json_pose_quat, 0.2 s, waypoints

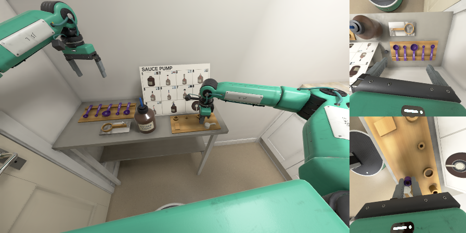R 551 -245 53, 0 0 -100, 97 -26 0, 21. L 720 276 293, 0 0 -100, 26 97 0, 110. Camera 136 -15 549, 68 -12 -72, -18 -98 0
{"right": {"position": [0.551, -0.245, 0.053], "rotation": [0.002, 0.792, 0.610, -0.001], "gripper": 0.021}, "left": {"position": [0.720, 0.276, 0.293], "rotation": [0.000, -0.131, -0.991, 0.001], "gripper": 0.110}}

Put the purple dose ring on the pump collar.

{"right": {"position": [0.554, -0.233, 0.084], "rotation": [0.001, 0.784, 0.621, -0.001], "gripper": 0.017}, "left": {"position": [0.720, 0.277, 0.293]}}
